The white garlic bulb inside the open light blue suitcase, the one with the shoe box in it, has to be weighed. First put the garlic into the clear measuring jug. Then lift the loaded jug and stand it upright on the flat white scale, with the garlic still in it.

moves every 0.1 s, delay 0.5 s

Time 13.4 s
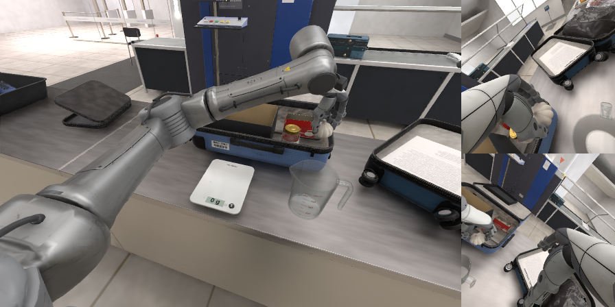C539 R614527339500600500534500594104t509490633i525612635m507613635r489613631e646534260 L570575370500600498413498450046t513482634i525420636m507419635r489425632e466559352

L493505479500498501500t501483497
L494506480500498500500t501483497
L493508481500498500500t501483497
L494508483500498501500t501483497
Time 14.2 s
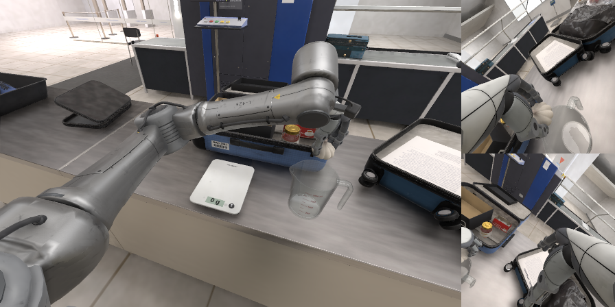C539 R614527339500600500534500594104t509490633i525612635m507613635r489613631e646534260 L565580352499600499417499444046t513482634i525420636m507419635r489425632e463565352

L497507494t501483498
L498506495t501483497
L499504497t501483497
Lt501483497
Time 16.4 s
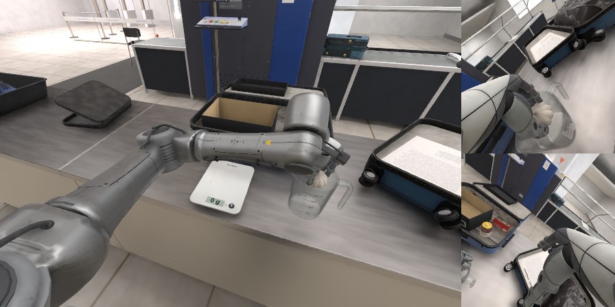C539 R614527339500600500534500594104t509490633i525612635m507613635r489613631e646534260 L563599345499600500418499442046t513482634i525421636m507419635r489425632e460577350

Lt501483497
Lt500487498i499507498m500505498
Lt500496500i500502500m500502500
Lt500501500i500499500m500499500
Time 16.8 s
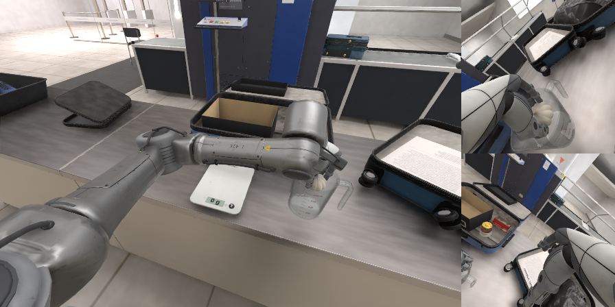C539 R615528339500600500534500594104t509490633i525612635m507613635r489613631e646534260 L563601346499600500418499442046t513482634i525421636m507419635r489425632e460578350

Lr500499500
Li500499500m500499500r500498500
Lt500501500i500499500m500498500
Lt500503500i500497500m500496500r500496500
Li500496500m500495500r500496500
Lm500496500
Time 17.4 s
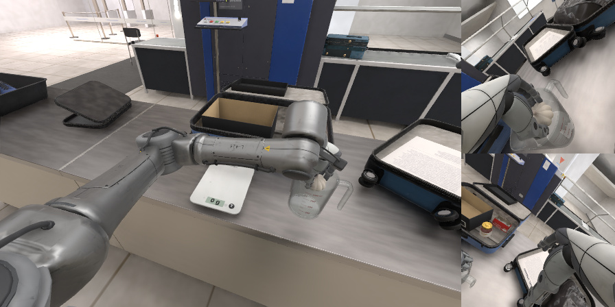C539 R615528339500600500534500594104t509490633i525612635m507613635r489613631e646534260 L563601345499600500418499442049t513483634i525420636m507418636r489425632e460578350

Lm500497500
Lt500502500m500497500
Lm500496500
Lt500503500
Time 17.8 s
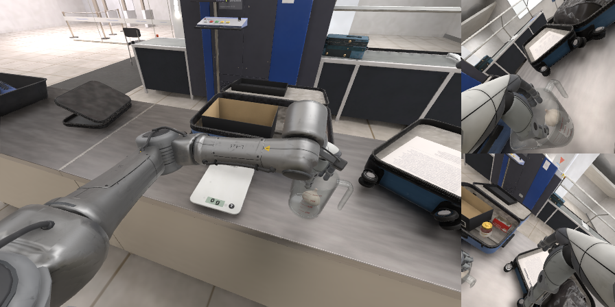C539 R615528339500600500534500594104t509490633i525612635m507613635r489613631e646534260 L563601345499600500418499442052t513485634i525418636m507416635r489422632e460578350

hold
Lt499504500
hold
Lm500496501
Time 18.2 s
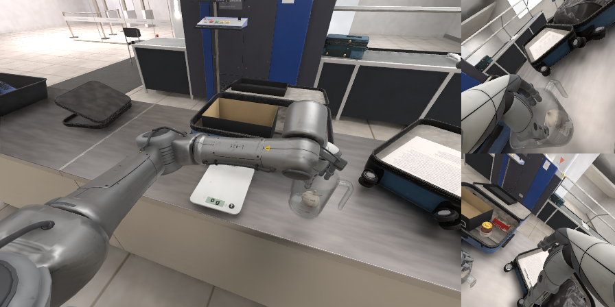C539 R615528339500600500534500594104t509490633i525612635m507613635r489613631e646534260 L563601345499600500418499442053t513485634i525415636m507415635r489420632e460578350

hold
Lt499504500m500495501
Lt499505499
hold
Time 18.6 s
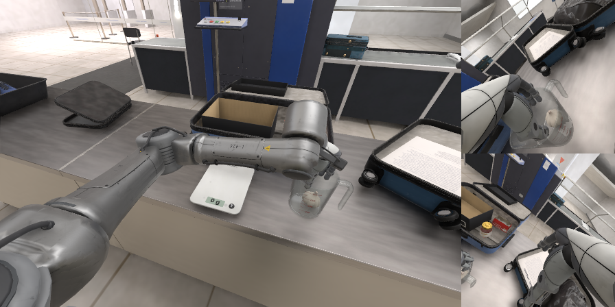C539 R615528339500600500534500594104t509490633i525612635m507613635r489613631e646534260 L563601346499600500418499442054t513485634i525415636m507414635r489420632e460578350

hold
Lt499506500
Lt499507500m500495500
hold
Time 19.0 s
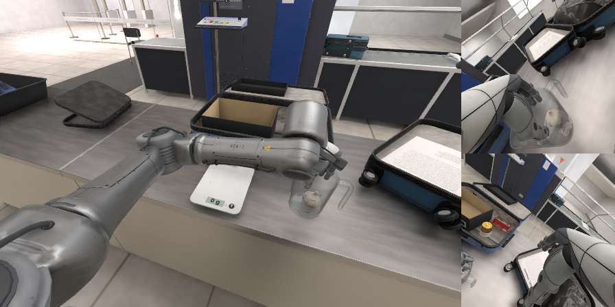C539 R615528339500600500534500594104t509490633i525612635m507613635r489613631e646534260 L563601346499600500418499442054t513485634i525415636m507414636r489420632e460578350

Lt499507500
hold
Lt499507500
Lt499507500m500494500
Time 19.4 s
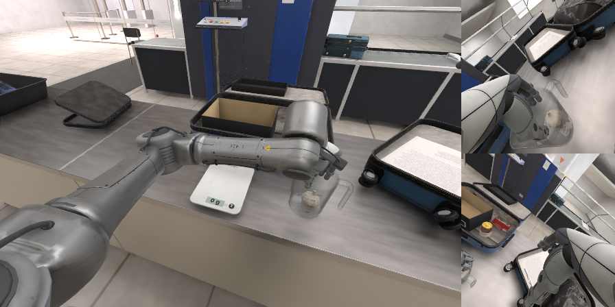C539 R615528339500600500534500594104t509490633i525612635m507613635r489613631e646534260 L563601346499600500418499442054t513485634i525415636m507414636r489420632e460578350

Lt499507500
hold
hold
Lm500493500
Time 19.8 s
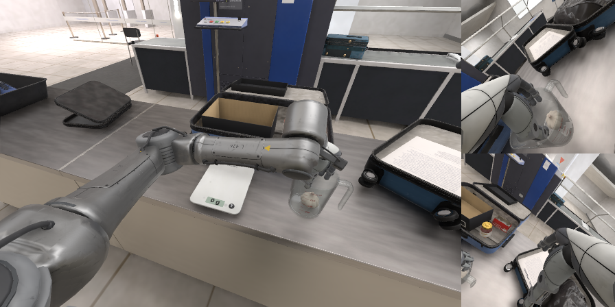C539 R615528339500600500534500594104t509490633i525612635m507613635r489613631e646534260 L563600345499600500418499442054t513485634i525415636m507414635r489420632e460578350

hold
hold
Lm500492500
hold
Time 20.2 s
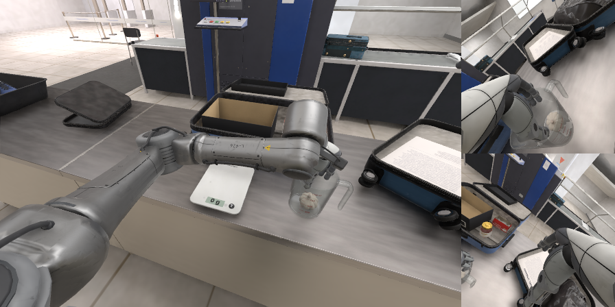C539 R615528339500600500534500594104t509490633i525612635m507613635r489613631e646534260 L563600346499600500418499442055t513486634i525415636m507415635r489420632e460578350

hold
Lm500492501
hold
Lt499507499m500492501
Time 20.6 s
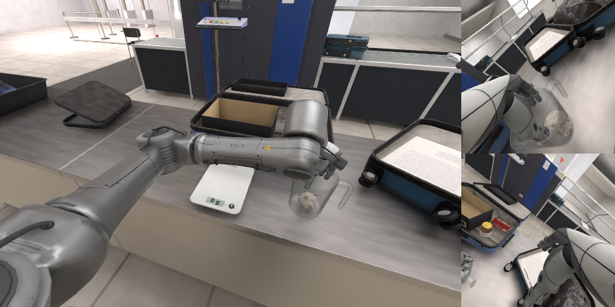C539 R615528339500600500534500594104t509490633i525612635m507613635r489613631e646534260 L563600346499600500418499442055t513486634i525415636m507415635r489420632e460578350

hold
hold
hold
Lt499509500
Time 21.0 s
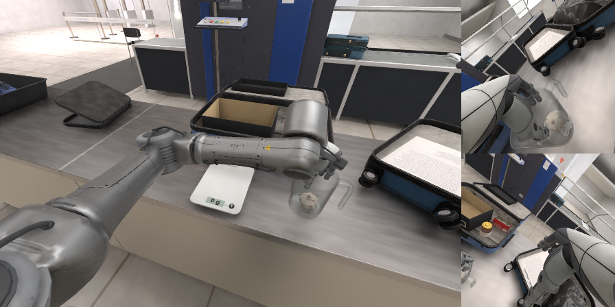C539 R615528339500600500534500594104t509490633i525612635m507613635r489613631e646534260 L563600346499600500418499442055t513486634i525415636m507414635r489420632e460578350

Lm500492501
hold
Lt499509500
hold
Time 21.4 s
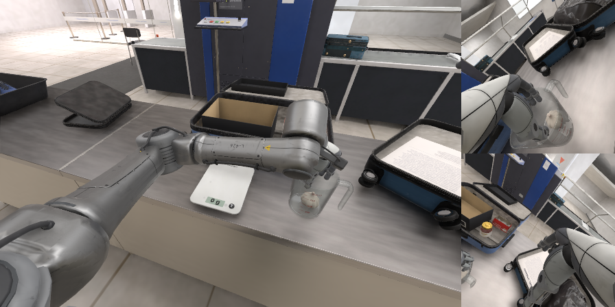C539 R615528339500600500534500594104t509490633i525612635m507613635r489613631e646534260 L563600346499600500418499442054t513485634i525415636m507414635r489420632e460578350

Lm500492500
Lt499508499
hold
hold
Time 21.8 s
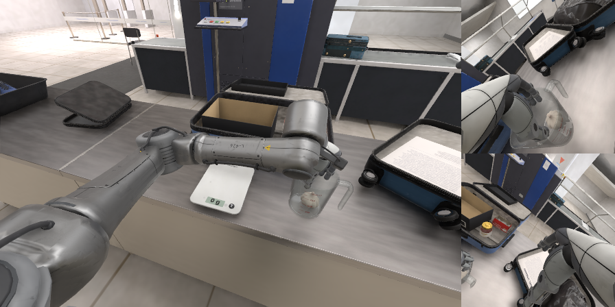C539 R615528339500600500534500594104t509490633i525612635m507613635r489613631e646534260 L563600346499600500418499442055t513486634i525415636m507413636r489420632e460578350

hold
hold
Lt498510499
hold
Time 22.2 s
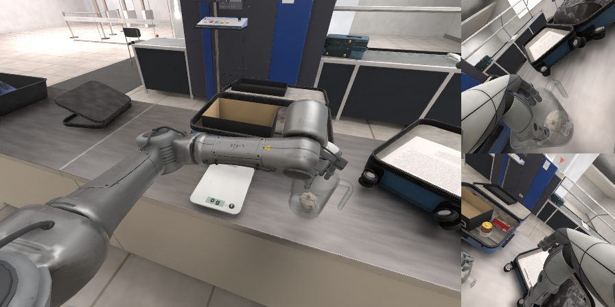C539 R615528339500600500534500594104t509490633i525612635m507613635r489613631e646534260 L563600346499600500418499442055t513486634i525415636m507414636r489420632e460578350

Lt498510500i500499500m500493500r500497500
Lt499504500m500498500r500494500
L498499500t500495500i499504499m500502499
L498497500t501486499i499508499m500504499
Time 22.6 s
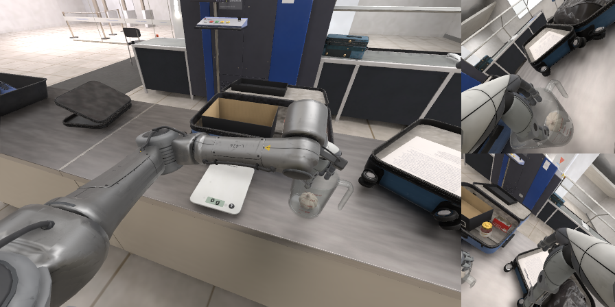C539 R615528339500600500534500594104t509490633i525612635m507613635r489613631e646534260 L563600346499600500418499442055t513485634i525415636m507414636r489420632e460578350

L499494499t501483498i499509499m500505499
L500491499t500502500i501496500m500498500
L500489499m500497501
L500488500501499500500
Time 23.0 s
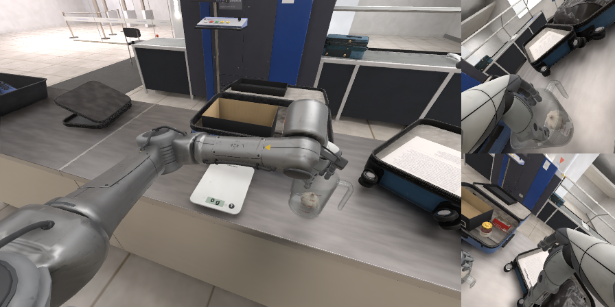C539 R615528339500600500534500594104t509490633i525612635m507613635r489613631e646534260 L563600346499600500418499442056t512487634i525415636m507414635r489415632e460578350

L499487500502496498500
L498488499503494496500
L498488499504493495500
L498488500504493496500
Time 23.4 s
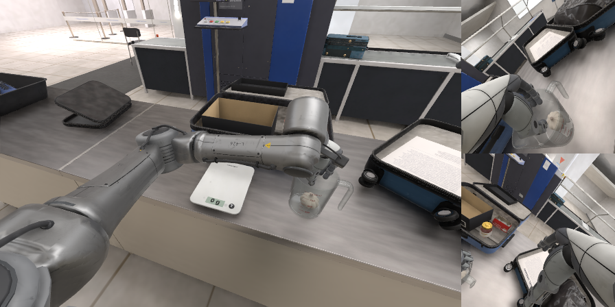C539 R615527339500600500534500594104t509490633i525612635m507613635r489613631e646534260 L563598345499600500418499442043t514477633i525419635m507416635r489414632e460576350

L499489500504493496500
L500491499503494497500
L500493499502496498500
L499494500502497498500
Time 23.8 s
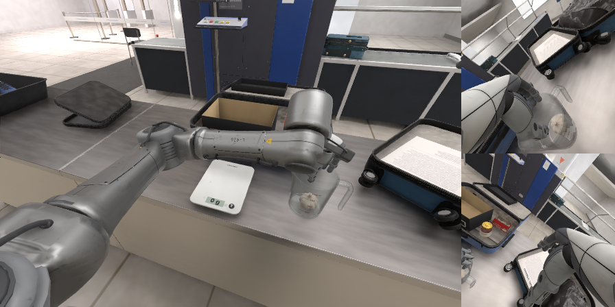C539 R615528339500600500534500594104t509490633i525612635m507613635r489613631e646534260 L563593346503600503422504438052t513483634i525415635m507415635r489414632e461575351

hold
hold
hold
Lt499503501i500495500m500499500
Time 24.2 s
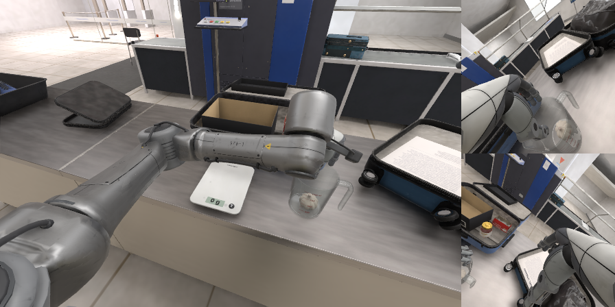C539 R615528339500600500534500594104t509490633i525612635m507613635r489613631e646534260 L564589346507599508428511431052t513483634i525415635m507415635r489414632e463575350

Lt497517501i500479497m500488499r500495499
Lt495532497i500459489m500471494r500478496
Lt494547484i500453480m500456485r500458487
Lt495539480i499468483m500456478r500452479
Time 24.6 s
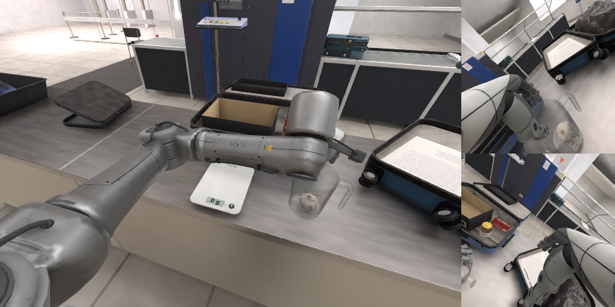C539 R614528339500600500534500594104t509490633i525612635m507613635r489613631e646534260 L564589346509599510430513430052t513483634i525415635m507415635r489414632e463575350

Lt498522486r500468483
Lt499509492i500492493
Lt500504496i500495496m500496497r500494495
hold
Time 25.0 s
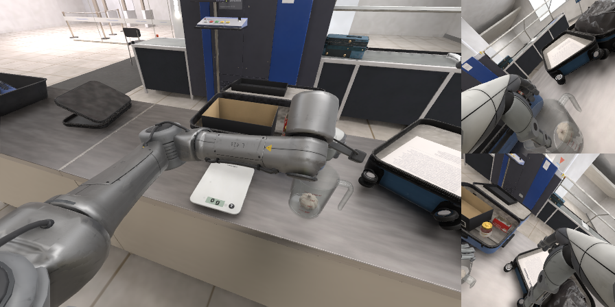C539 R614528339500600500534500594104t509490633i525612635m507613635r489613631e646534260 L564589346509599510430513430104t508515631i525376625m507387630r489392628e463575350

Lt500501499r500499500
L498500499t500498502i500504504m500503504r500505505
L498503499t500497502i500505505m500505505
L498506498i500505505m500505505r500506505
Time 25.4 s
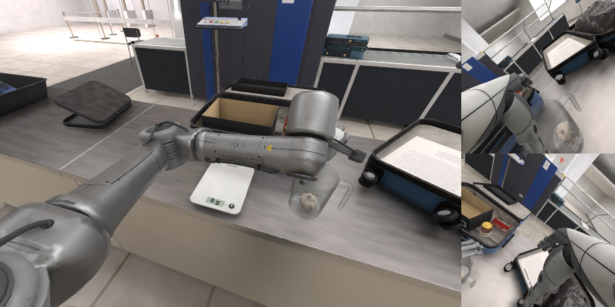C539 R615528339500600500534500594104t509490633i525612635m507613635r489613631e646534260 L564588346509599510430513430104t506538616i525358612m507358612r489359610e463575350

L497509498t500497501i500505505m500506505r500504503
L497511499t500500499i500501500m500501500
L497513499t500496503i500503502m500501501r500501501
L498513499t500498501m500501501
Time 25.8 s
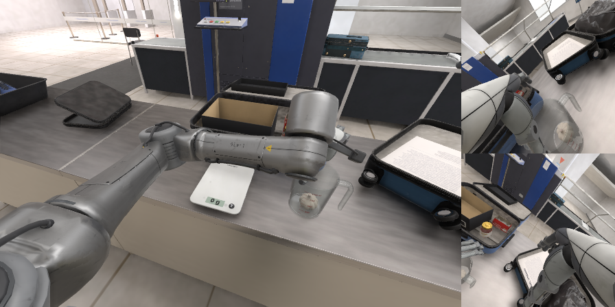C539 R615528339500600500534500594104t509490633i525612635m507613635r489613631e646534260 L564589346508599510430513430104t506538616i525361615m507360615r489361613e462575350

L498514499t500498502i500501501m500500501
L498514499t499493504i500504502m500503501
L497514499t500499501i500500501m500501501
L497512499t500496503i500502502m500502502
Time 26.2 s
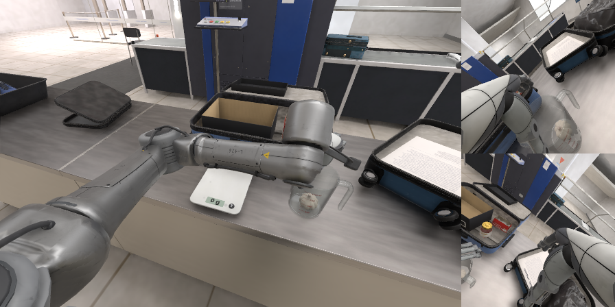C539 R614528339500600500534500594104t509490633i525612635m507613635r489613631e646534260 L563594346509599510430513430104t506535617i525364618m507364618r489365616e461578350

L497511499t500502498i500498499m500500501
L497508499i500499499e497503499
L498507499t500502498e497501500
L498504500t500501499e497501500
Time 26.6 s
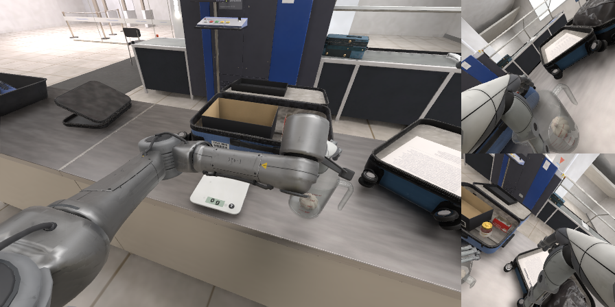C539 R615528339500600500534500594104t509490633i525612635m507613635r489613631e646534260 L563600346508599510430513430104t507530621i525368620m507366620r489365616e460582349

Lt500501499
hold
hold
L498501498i500502502m500502502r500502502
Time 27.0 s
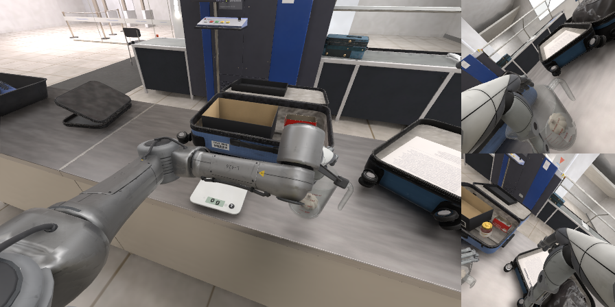C539 R615527339500600500534500594104t509490633i525612635m507613635r489613631e646534260 L562604346508599510430513430104t506532620i525366620m507366621r489365616e458584348

L497502497i500505504m500505504r500504504
Li500505504m500505504r500505504
Lt500501500i500505504m500505504r500505504
Lt500501500i500500499m500505504r500505504
Li500499499m500505504r500505504
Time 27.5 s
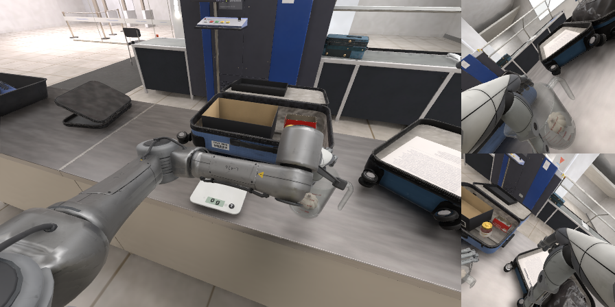C539 R615527339500600500534500594104t509490633i525612635m507613635r489613631e646534260 L562604346508599510430513430104t506532619i525366620m507366621r489365616e458584348

Lm500506504r500505504
Lt500495503i500503502m500502500
Lt499488507i500507504m500503500r500503501
Lt499482510i500511505m500505500r500504502
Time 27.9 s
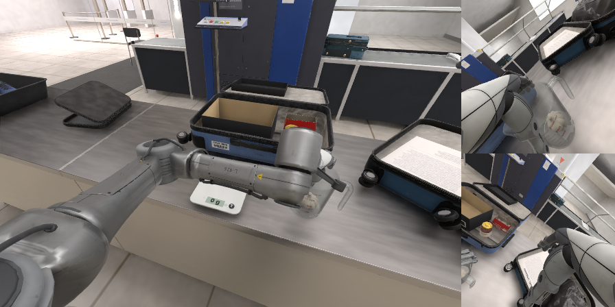C539 R615527339500600500534500594104t509490633i525612635m507613635r489613631e646534260 L562605345509599510430513430104t506533619i525369623m507373627r489372622e458585348

Lt498484506i500510504m500507501r500505502
Lt496491503i500512505m500510503r500505502
Lt496490503i500511505m500510503r500506502
Lt496490503m500510503
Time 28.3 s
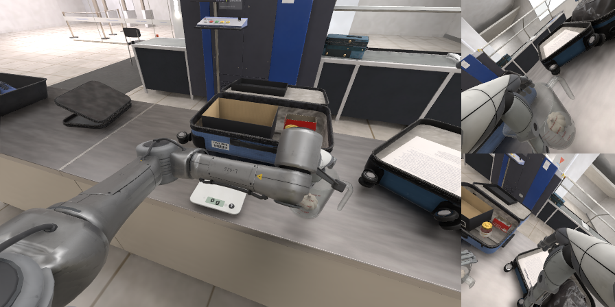C539 R615527339500600500534500594104t509490633i525612635m507613635r489613631e646534260 L562605345509599510430513430104t507529623i525371623m507375628r489375625e457585348

Lt495490503r500503501
Lt495491502i499509504
Lt494491502
L499499499t494491502
L498498499t493492502m500508502
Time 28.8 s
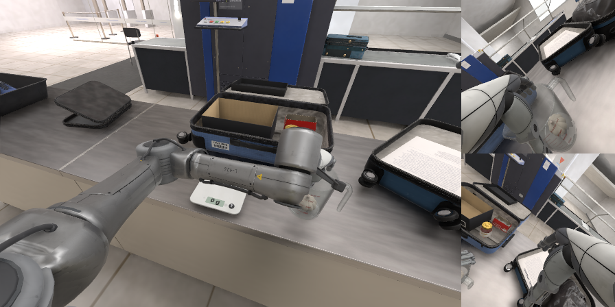C539 R615527339500600500534500594104t509490633i525612635m507613635r489613631e646534260 L562605345509599510430514430104t508518629i525377627m507380630r489381627e457585348

L498495499t493492502r501502501
L498492499t493492502
L499489499t493491502m501507501r500502501
L498488499t493490502i499506502r500502501
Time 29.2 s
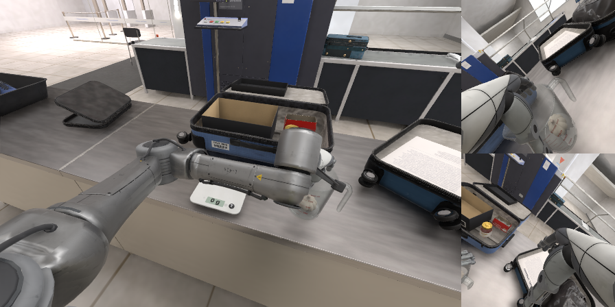C539 R615528339500600500534500594104t509490633i525612635m507613635r489613631e646534260 L562604345510599510430514430104t508518629i525378627m506381631r489381627e457585348

L498487500t493490502r500502501
L498486500500499500500t493491502r500503501
L497486500t493492502m500507501
L497488499t493492502
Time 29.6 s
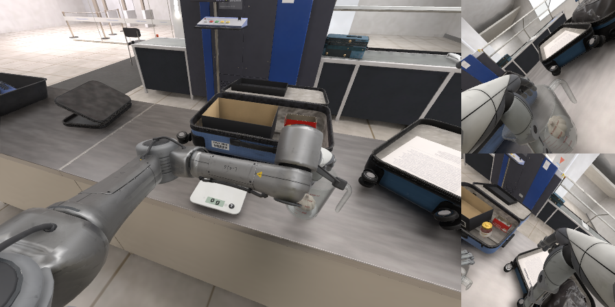C539 R615527339500600500534500594104t509490633i525612635m507613635r489613631e646534260 L562602345509599510430513430104t508520628i525380628m506383632r489383628e458583348

L497489500t493492502
L497490500t493492502
L497492499t493492502i500507503m501508502
L497494499t493491502r501503501
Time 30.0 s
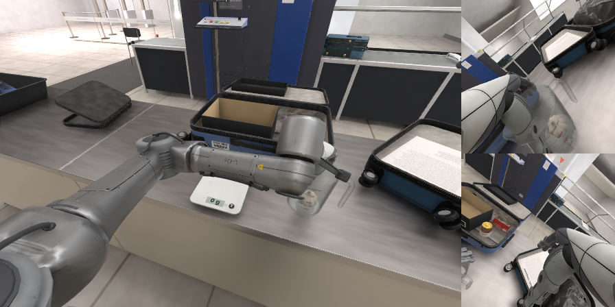C539 R615527339500600500534500594104t509490633i525612635m507613635r489613631e646534260 L561597345509599509430513429104t508518629i525379628m507383632r489383628e459581349

Lt493491502m501508501
Lt493491502
Lt493491502r500504501
Lt493491502m500508501
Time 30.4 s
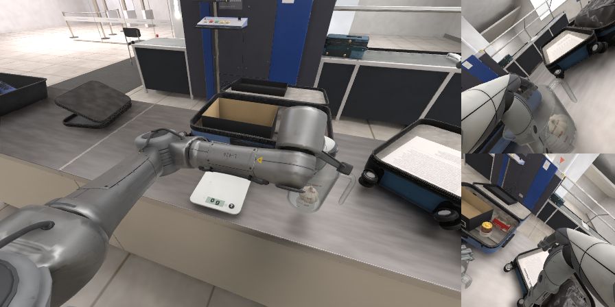C539 R615527339500600500534500594104t509490633i525612635m507613635r489613631e646534260 L560594345508599510430513429104t508519629i525379628m507383632r489383628e459579350

Lt493491502
L496497500t493492502i499507502
L493497502t493492502
L490496503t493491502
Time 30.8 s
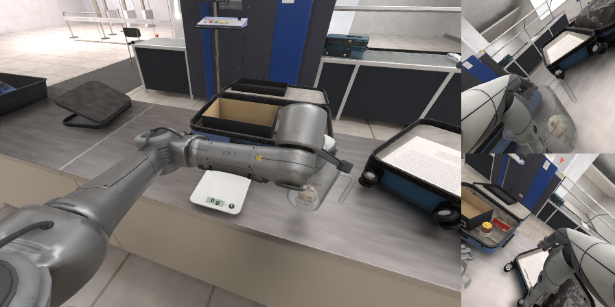C539 R615527339500600500534500594104t509490633i525612635m507613635r489613631e646534260 L560593345508599510430513429104t508519629i526379628m507383632r489383628e458578350

L489496503t493491502i499506502
L487496503t493491502
L485496504t493491502r501504502
L483495505501500500500t493491502
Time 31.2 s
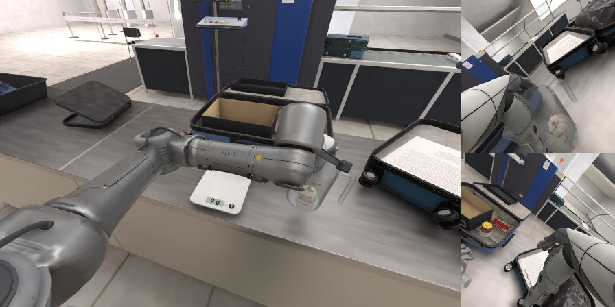C539 R615528339500600500534500594104t509490633i525612635m507613635r489613631e646534260 L559593346508599510430513429104t508519629i526380628m507383632r489384628e457578350

L482496506t493491502
L480497506t493492502r500506502
L479497507t493492502
L478496507t493491502e476497499
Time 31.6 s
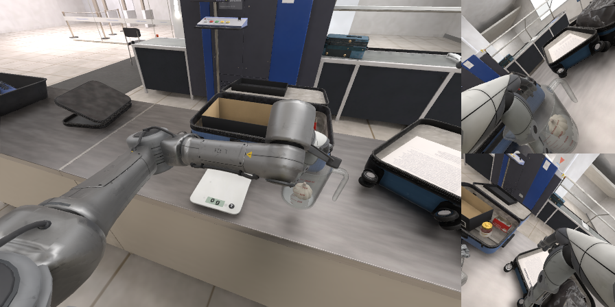C539 R615528339500600500534500594104t509490633i525612635m507613635r489613631e646534260 L554592348509599510430513429104t508519629i525380628m507383632r489384628e452578350

L477496508t493491502e474495499
L477497508t493491502r501505502
L476497508501500500500t493491502
L475497508t493491502
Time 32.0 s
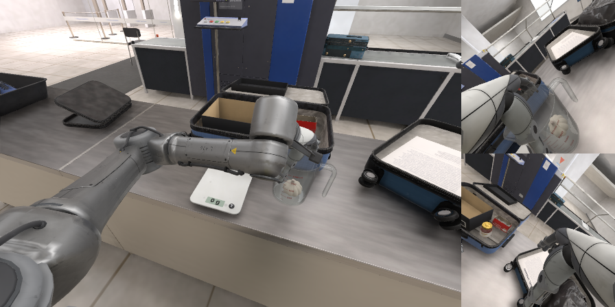C539 R615527339500600500534500594104t509490633i525612635m507613635r489613631e646534260 L547591351509599510430514429104t508519629i525380628m507383632r489384629e444578350

L474497508t493491502r501505501
L475497509t493491502
L475497510500500499500t493492502
L475498510t493492502r501506502
